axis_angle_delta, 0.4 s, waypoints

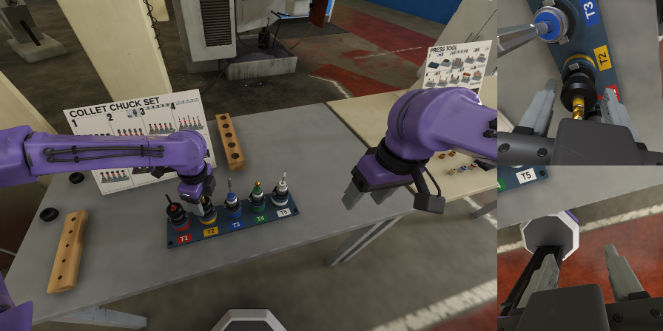R 356 -248 1104, 1 0 -100, 19 -98 0, 59. L 426 130 976, -1 -1 -100, -97 25 0, 56. Base. Head 0 49. Camera 128 0 1472, 66 0 -75, 0 -100 0

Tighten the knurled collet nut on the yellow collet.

right position: 0.0 0.0 0.0; rotation: 0.17 0.14 0.98 0.1
left position: 0.0 0.1 0.0; gripper: 4.8
base: 0.0 0.0 0.0
